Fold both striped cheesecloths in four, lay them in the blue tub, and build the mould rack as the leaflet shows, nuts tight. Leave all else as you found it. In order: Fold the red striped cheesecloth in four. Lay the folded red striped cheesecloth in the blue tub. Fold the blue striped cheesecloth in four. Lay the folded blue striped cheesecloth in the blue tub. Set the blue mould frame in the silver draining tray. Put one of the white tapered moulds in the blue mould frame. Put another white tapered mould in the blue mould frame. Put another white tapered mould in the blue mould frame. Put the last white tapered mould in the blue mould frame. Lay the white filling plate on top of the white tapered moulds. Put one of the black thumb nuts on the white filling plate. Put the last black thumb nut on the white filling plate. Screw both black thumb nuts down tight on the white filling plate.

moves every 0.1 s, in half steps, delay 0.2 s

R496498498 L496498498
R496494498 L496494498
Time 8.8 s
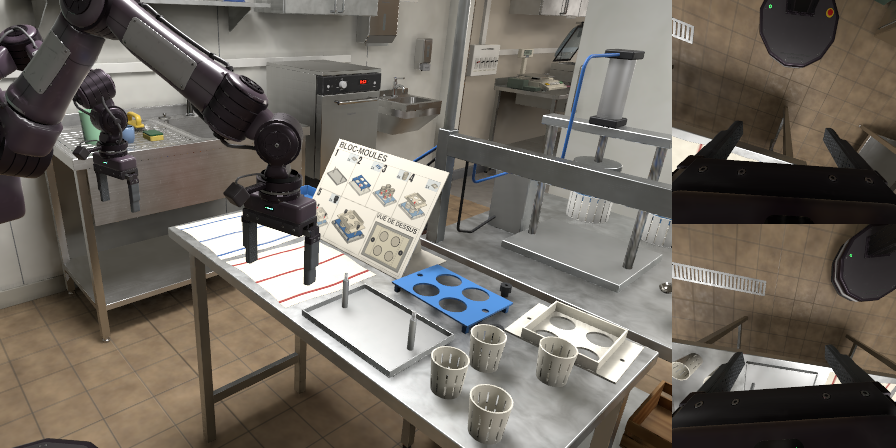C523 R481602437500600500417500556110e408504468 L370622555500600500417500556110e307533590

R498484499e504490500 L498486499e503488497
R497470501e504476500 L497474501e504474500
R496460500e504464500 L496462500e503464499
R496452500e503460499 L496452498e503458497
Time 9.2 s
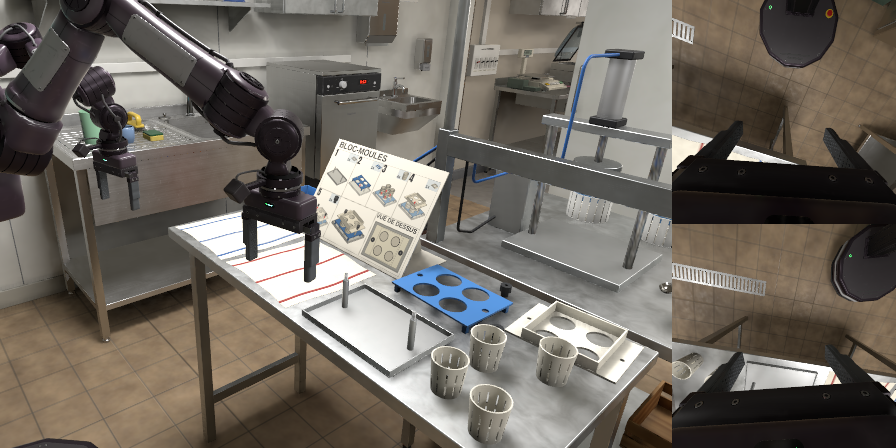C523 R481599437500600500417500556110e408503468 L370620555500600500417500556110e307532590

R496446498e501458498 L496446498e502454496
R496450498e503462499 L496452498e503456497
R496458498e504464500 L496458498e503460497
R498460499e504464500 L498460499e505462498
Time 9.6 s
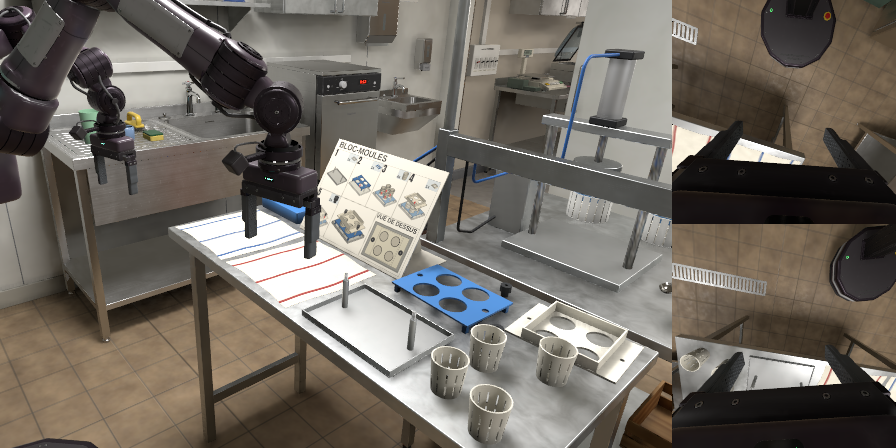C523 R481589437500600500417500556110e407493468 L370610555500600500417500556110e306522590

R497458501e505462498 L497458501e503460497
R496458500e504462500 L496458500e503460499
R496458500e504464500 L496460500e503460499
R496458498e504464500 L496460498e505462498
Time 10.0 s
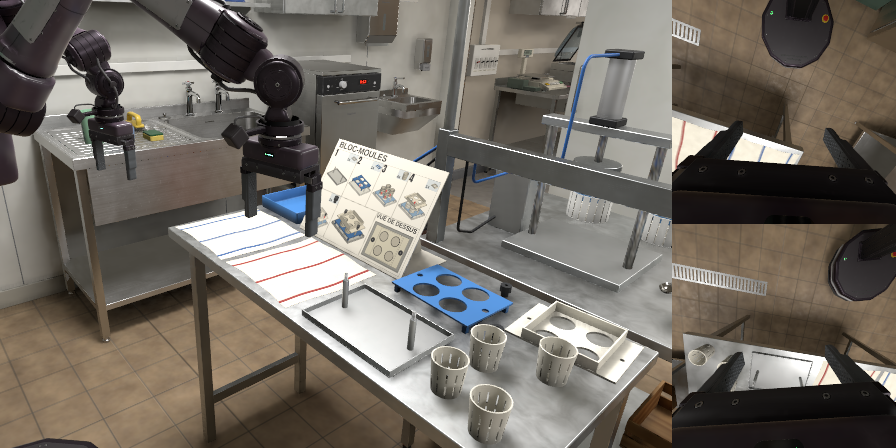C523 R481580438500600500417500556110e407484467 L370601555500600500417500556110e306513590

R496458498e505464498 L496458498e505462498
R496460498e505464498 L498460499e505462498
R496458498e504464500 L498460499e503460497
R496458500e504464500 L496460498e503460497
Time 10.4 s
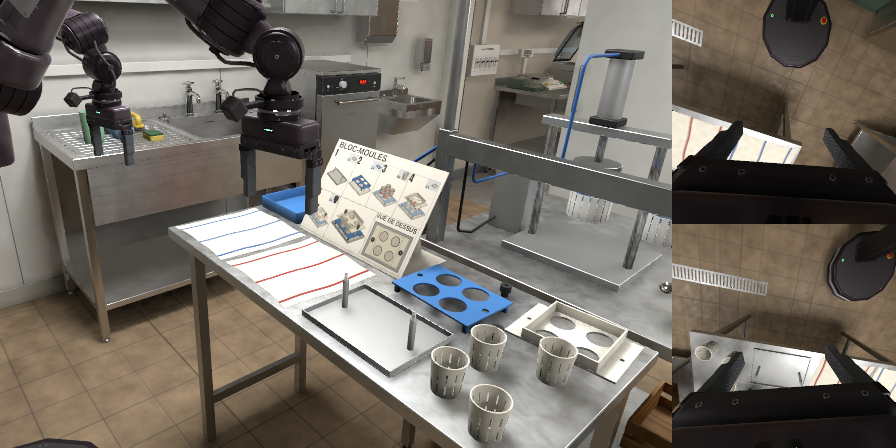C523 R481571437500600500417500556110e407475468 L370592555500600500417500556110e306504590

R496464500e506466500 L496466500e504464500
R496478500e511474500 L496478500e506474500
hold
hold
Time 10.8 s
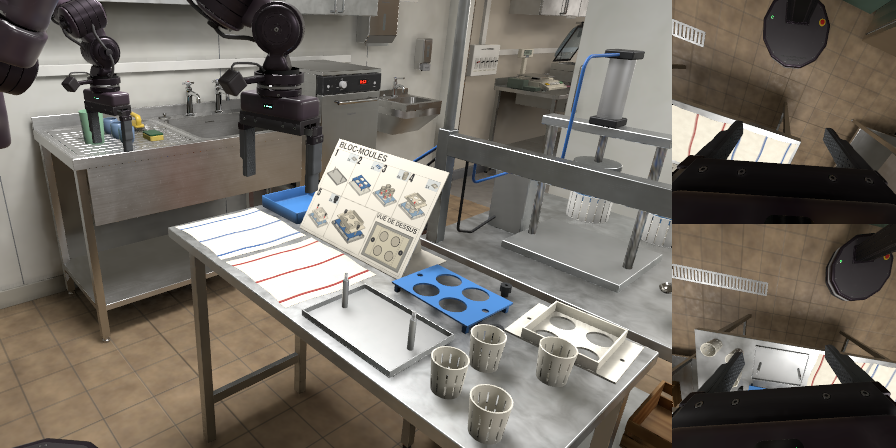C523 R481563437500600500417500556110e407467468 L370584555500600500417500556110e307495590

hold
hold
R496494498
hold
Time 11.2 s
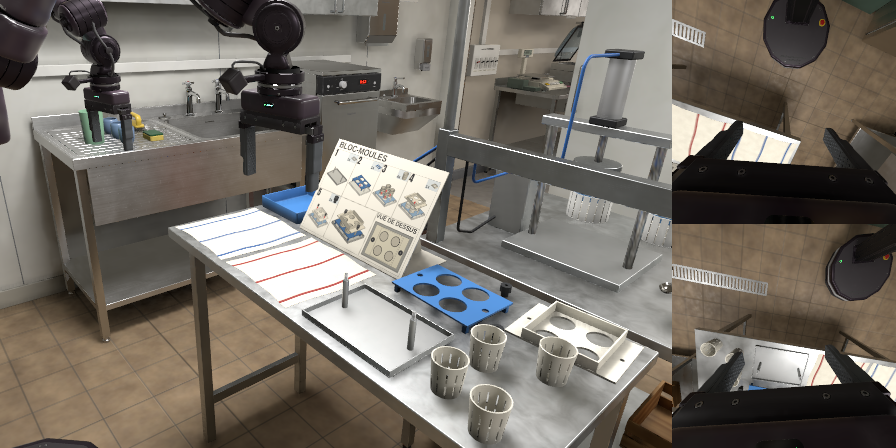C523 R481563438500600500417500556110e408465468 L370584555500600500417500556110e307494590

B504496498
B511489494
B518481489
B524475485
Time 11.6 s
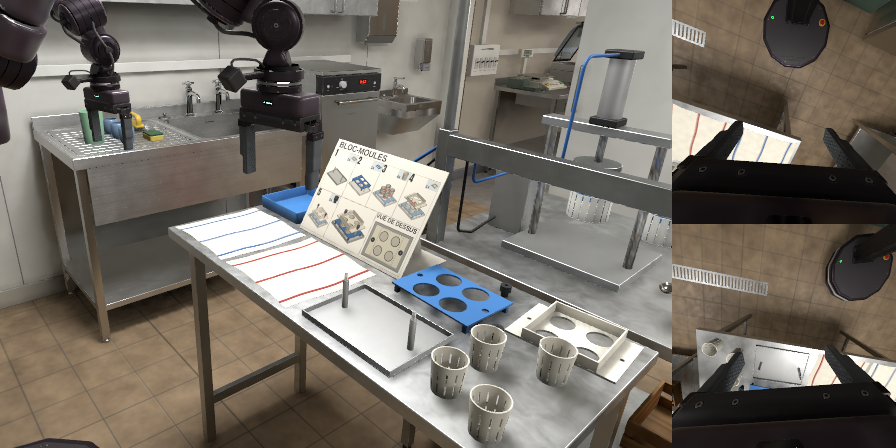C523 R481562437500600500417500556110e409465468 L371583555500600500417500556110e308494590

B531469482
B536463480
B539459477
B542455475
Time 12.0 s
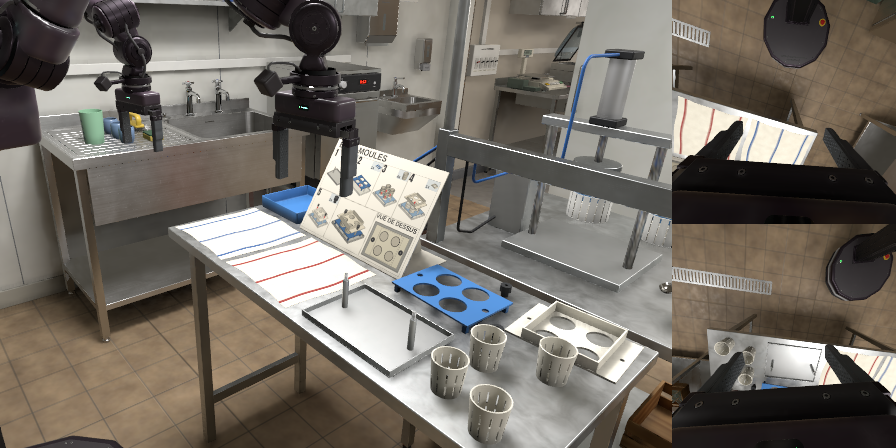C523 R496563432500600500420500560110e423465466 L391584555500600500420500560110e327494592

B545453473
B546452473
B546452473
B545453473
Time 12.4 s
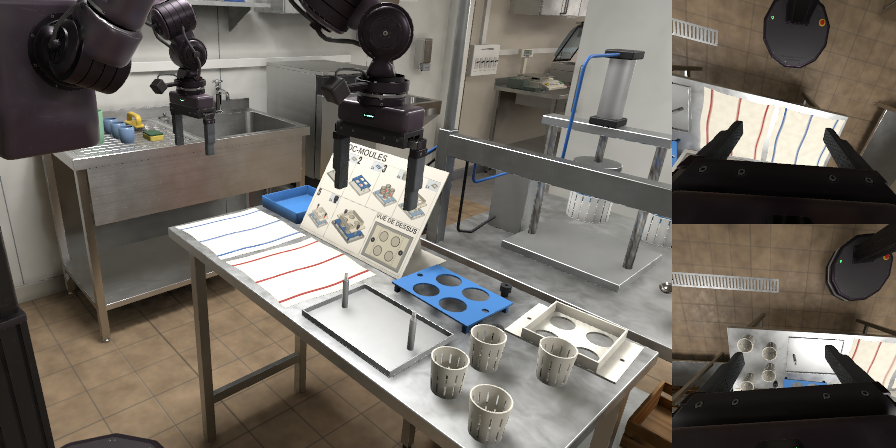C523 R518563421500600500425500566110e447465461 L424584552500600500425500566110e361494594

B543455474
B540458476
B536462479
B531467482
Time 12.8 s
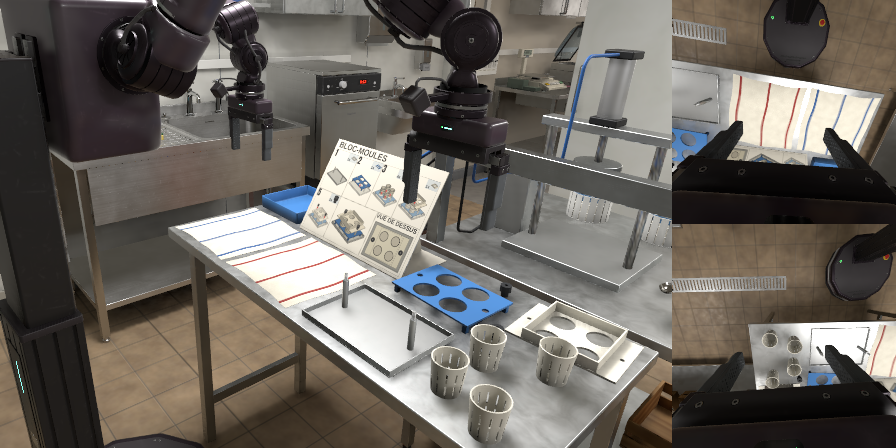C523 R541563408500600500431500572110e472465454 L457584547499600500431500572110e398494594

B526474485
B520481488
B513487492
hold
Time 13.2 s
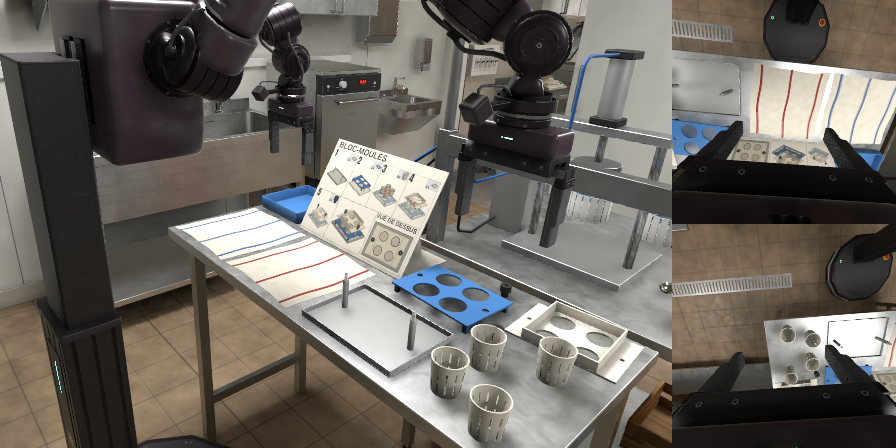C523 R555563398500600500435500576110e490464448 L479584541499600500434500576110e424494592

hold
hold
hold
hold
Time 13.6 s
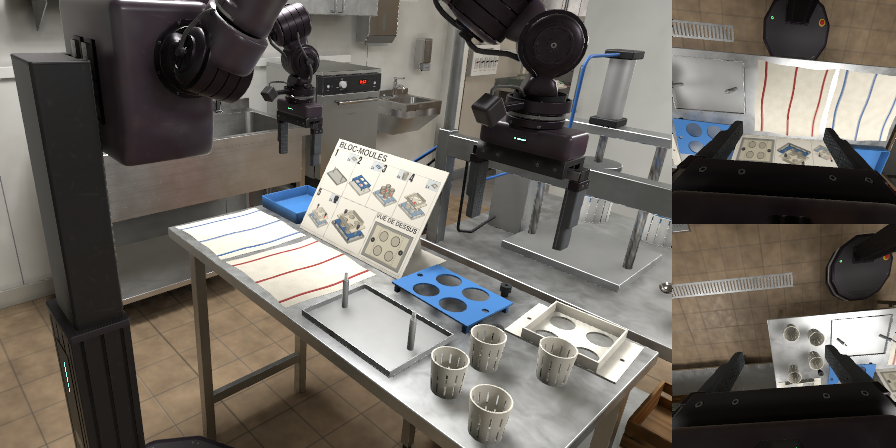C523 R556563397500600500435500576110e494464446 L481583541500600500435500576110e430494592

hold
hold
hold
hold
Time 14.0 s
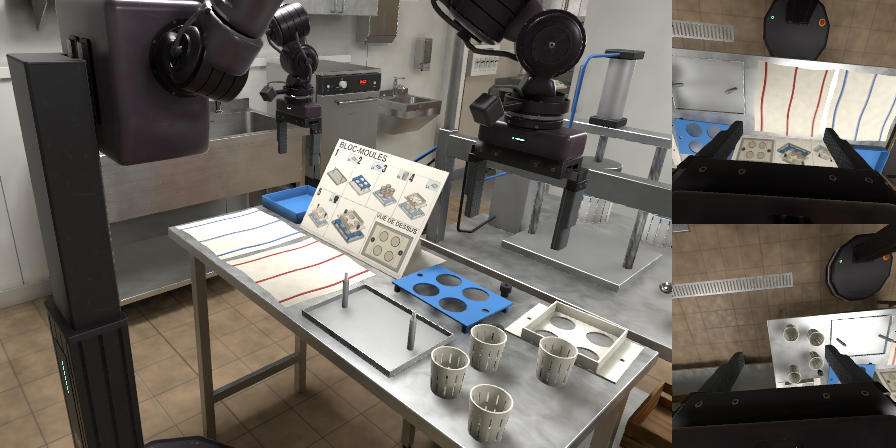C523 R557563397500600500435500576110e495465446 L482584540500600500435500576110e431494591

hold
hold
L498500499500498500500
L503502499500494500500
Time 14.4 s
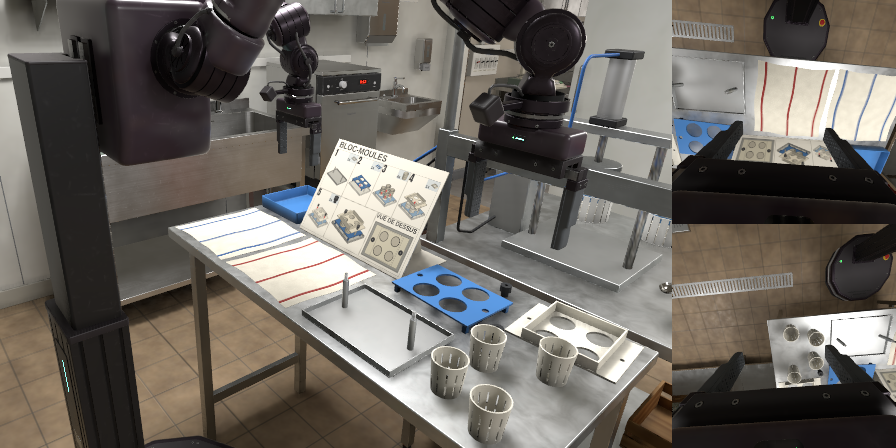C523 R556563397500600500435500576110e494465446 L481583541500600500435500576110e430494591

L507504503499486497500
L509506504499478497500
L512508507498470495500
L516512509498464495500
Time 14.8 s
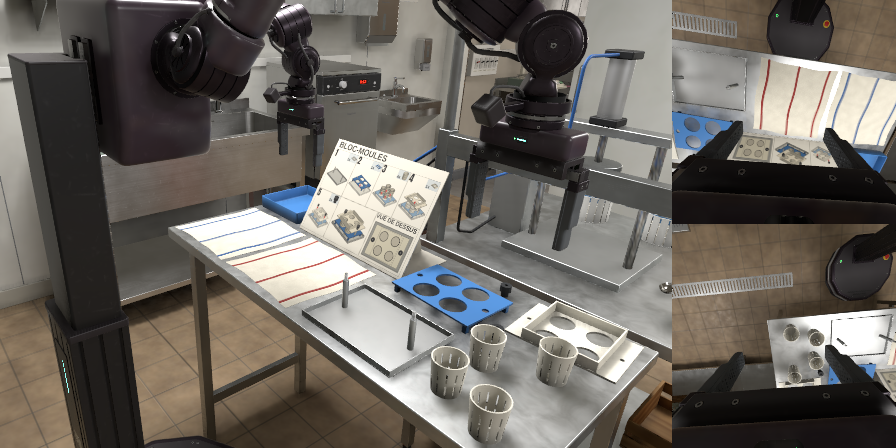C523 R557563397500600500435500576110e495465446 L483584541501600500429501571110e431495591

L521514511498456495500
L524518510496448494500
R498500499 L530520512497442492500
L530524517495436491500e507524503
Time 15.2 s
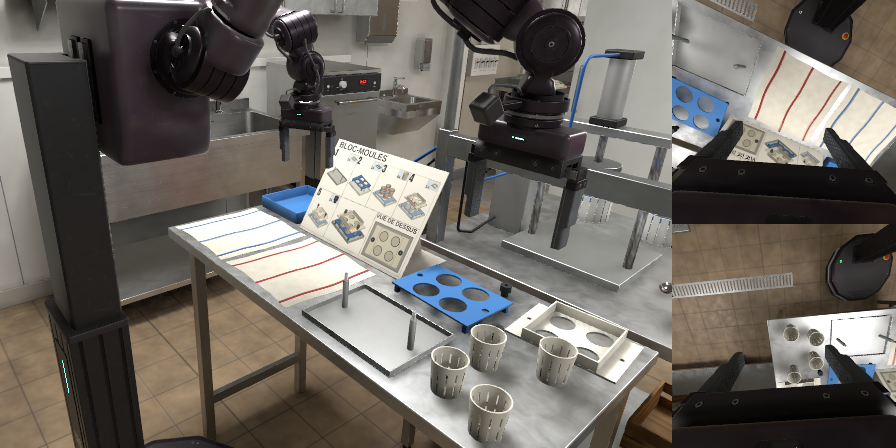C523 R556563397500600500435500576110e494465446 L488587543504600499411504546110e432498592

L531526519495430491500e507526503
L529528523493426491500e507530503
L529532525493424491500
L529532529492420492500
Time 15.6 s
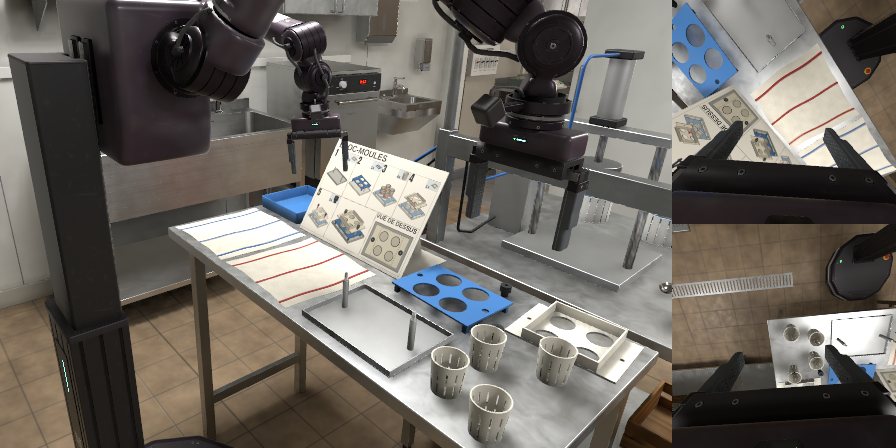C523 R557563397500600500435500576110e495465446 L495593546511599499401511497110e433504594

L528534531490418492500
L527536533491418490500e506534502
L525538534491416490500e507532499
L520540534491418490500e504536502
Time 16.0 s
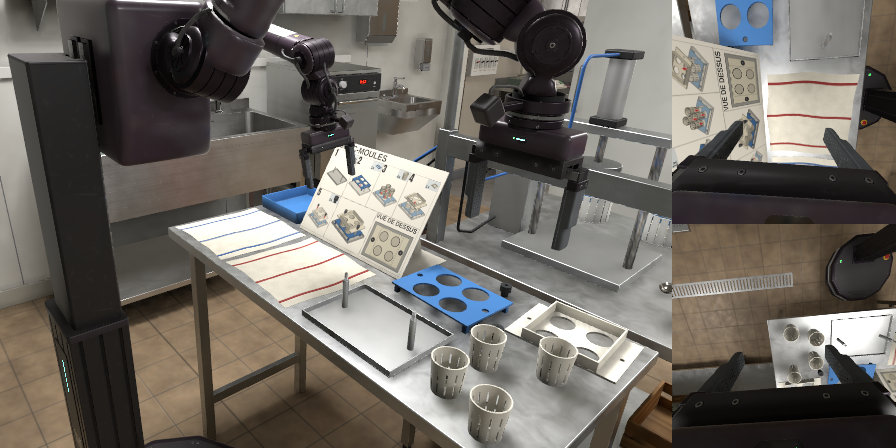C523 R557563397500600500435500576110e494465446 L503601553517599501422514439110e434512595

L515540537491420490500e501536503
L513538538491422490500e502536501
L509538536491426490500e503534499
L507536535494430489500e503528499
